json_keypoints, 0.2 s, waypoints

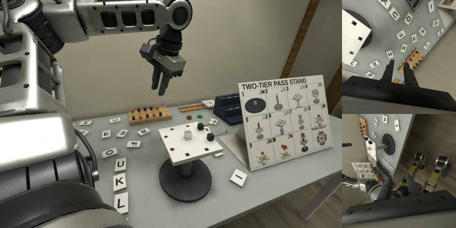R 304 -108 1011, -17 69 -71, 18 -68 -71, 36. L 356 415 1012, -4 34 -94, -5 94 34, 26. Base. Head 48 29. Camera 101 68 1156, 58 65 -49, 74 -67 0
{"right": {"points": [324.8, -190.1, 1096.2, 298.9, -88.7, 1031.1, 308.8, -127.0, 991.6]}, "left": {"points": [360.7, 373.9, 1124.5, 355.3, 436.6, 1019.8, 357.4, 393.6, 1004.0]}, "base": [0.0, 0.0, 0.000], "head": [0.839, 0.507]}

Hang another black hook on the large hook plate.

{"right": {"points": [324.6, -190.0, 1096.5, 298.9, -88.6, 1031.5, 308.9, -126.8, 992.0]}, "left": {"points": [331.8, 416.4, 1120.3, 332.8, 485.0, 1019.2, 342.6, 443.8, 1001.7]}, "base": [0.2, 0.0, 0.000]}
